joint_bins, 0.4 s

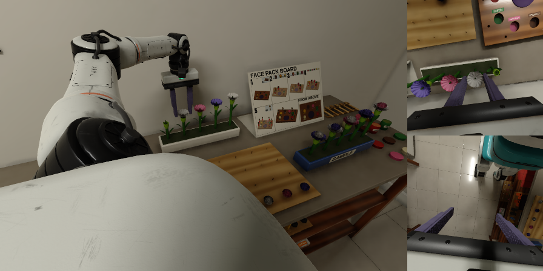R joints 99 42 -62 119 -65 115 -95, 331 -170 372, 0 0 -100, 0 100 0, 128. L joints 45 96 -56 57 -80 82 -129, 270 751 171, 0 0 -100, -100 1 0, 49. Torso joints 402. Base. Head 69 39. Camera 101 80 602, 28 73 -63, 93 -36 0

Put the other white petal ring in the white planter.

128 128 128 128 128 128 128 255 127 126 126 126 129 125 127 119 128 128 128 128 128 128
